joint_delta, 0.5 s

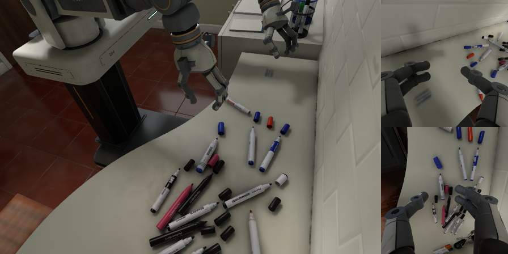R joints 15 97 5 2 -84 -6, 513 -285 167, 23 -3 -97, 96 -14 23, 52, tips 0 -41 146, 12 28 147, -12 28 147. L joints 0 83 84 42 -56 47, 668 37 121, 48 -56 -68, -53 -80 28, 55, tips 0 40 139, 12 -33 132, -12 -33 132. Torso joints 593. Camera 657 -664 536, -31 58 -75, 93 36 -10

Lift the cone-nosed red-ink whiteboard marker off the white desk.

R368431530478507301475t500518499i500488498m500488498 L387506519194543846492t500493493i500503498m500503498
